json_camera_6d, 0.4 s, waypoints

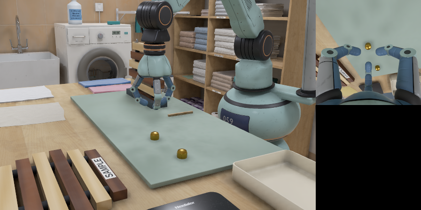R -11 4 910, -1 96 29, 93 11 -34, 39, tips 0 -28 133, 24 13 133, -23 14 133. Base. Camera 363, 1 -96 -28
{"arm": {"position": [-0.011, 0.004, 0.910], "rotation": [0.357, -0.267, 0.895, 0.934, 0.111, -0.340], "gripper": 0.039, "thumb": [0.000, -0.028, 0.133], "index": [0.024, 0.013, 0.133], "middle": [-0.023, 0.014, 0.133]}, "base": [0.000, 0.000, 0.000]}

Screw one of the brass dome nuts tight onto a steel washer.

{"arm": {"position": [-0.009, 0.063, 0.907], "rotation": [0.272, -0.265, 0.925, 0.962, 0.082, -0.260], "gripper": 0.039, "thumb": [0.000, -0.028, 0.133], "index": [0.024, 0.014, 0.133], "middle": [-0.024, 0.014, 0.133]}, "base": [0.000, 0.000, 0.000]}
